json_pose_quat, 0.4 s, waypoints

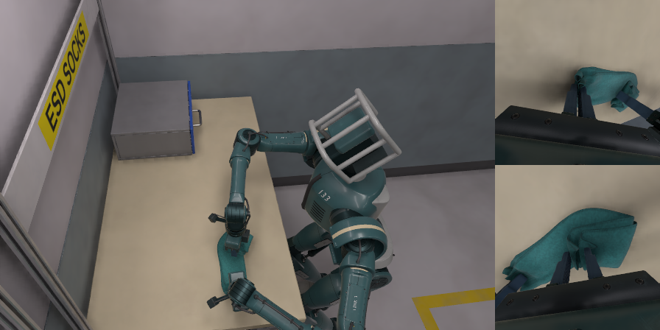R 407 103 850, 0 0 -100, -29 -96 0, 26. L 414 247 838, 5 -47 -88, 9 -88 47, 5. Base. Camera 459 807 1993, -8 -70 -71, -100 8 3
{"right": {"position": [0.407, 0.103, 0.850], "rotation": [0.002, 0.989, -0.147, -0.001], "gripper": 0.026}, "left": {"position": [0.414, 0.247, 0.838], "rotation": [0.241, 0.969, 0.050, 0.014], "gripper": 0.005}, "base": [0.000, 0.000, 0.000]}

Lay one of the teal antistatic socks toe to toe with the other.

{"right": {"position": [0.415, 0.125, 0.871], "rotation": [-0.107, 0.983, -0.147, 0.017]}, "left": {"rotation": [0.242, 0.969, 0.050, 0.014], "gripper": 0.000}}
